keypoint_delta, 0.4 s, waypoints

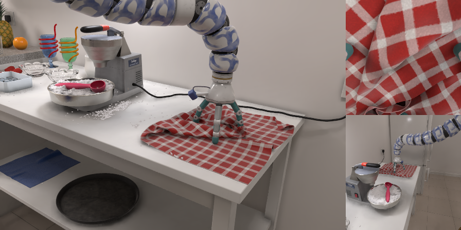R 148 390 903, -1 100 0, 19 0 98, 142, tips 0 -81 147, 70 40 147, -71 41 147. Camera 406, 1 36 93, 100 -3 0

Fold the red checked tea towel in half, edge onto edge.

R464503522470498507529500489t500499499i500500499m502500501
